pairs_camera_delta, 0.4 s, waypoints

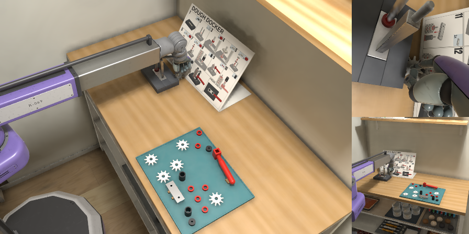R 26 -173 1590, 19 88 43, 0 -44 90, 0, tips 32 78 94, 29 110 116, 5 28 74, -8 26 70, -18 28 64. Base. Camera 1172, 0 -63 -78

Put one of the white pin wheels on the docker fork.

position x=+11 y=+15 z=-11 rotation rx=-0.2 ry=+0.1 rz=+0.0 thumb thumb_x=+0 thumb_y=+0 thumb_z=+0 index index_x=-1 index_y=-1 index_z=+0 middle middle_x=+0 middle_y=+0 middle_z=+0 ring ring_x=+0 ring_y=+0 ring_z=-1 little little_x=+0 little_y=+1 little_z=+1
